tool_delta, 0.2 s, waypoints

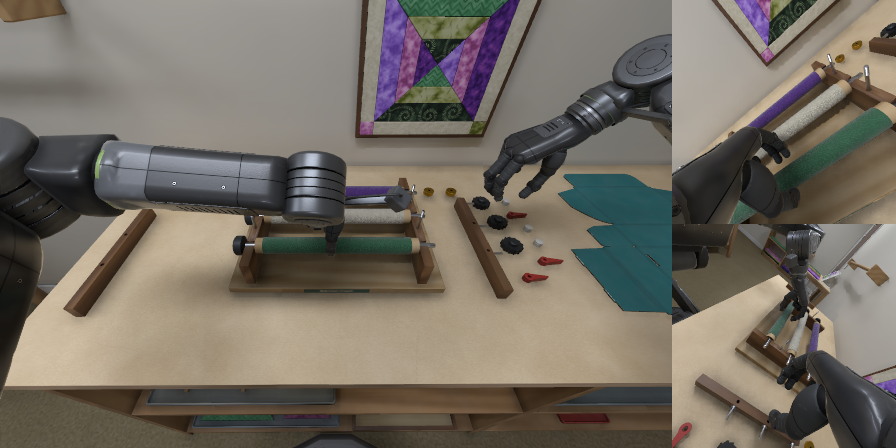R 331 296 383, 0 100 0, -100 0 1, 36, tips 15 21 124, 24 72 125, 6 73 125, -10 40 66, -21 39 59. L -10 368 331, 0 100 0, 0 0 -100, 43, tips 15 -18 124, 24 -77 125, 6 -76 125, -10 -40 66, -21 -39 60. Base. Head 0 36. Camera 462, 0 70 71, 100 0 0

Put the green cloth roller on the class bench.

R500499501500501501500t500500500i500500500m500500500r500500499l501500499 L500500516500500500472t501486498i500509500m500509498r500500499l500500499 B500500500
